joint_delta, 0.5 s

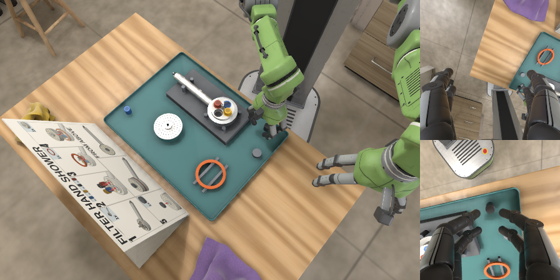R joints -26 -4 35 78 126 139 95, 448 -20 55, 0 0 -100, 53 84 0, 32, tips 18 -24 147, 18 24 147, -18 24 147, -18 -24 146. L joints -1 34 57 27 107 162 -162, 632 189 294, 0 0 -100, 0 -100 0, 126, tips 18 74 147, 18 -74 147, -18 -74 147, -18 74 147. Torso joints 811. Base. Camera 869 -19 887, -35 -15 -92, -37 93 -1

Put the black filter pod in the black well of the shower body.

R502503490502510488509501i500500500m500500500r500501500 L500501499500500500500500 B500500500
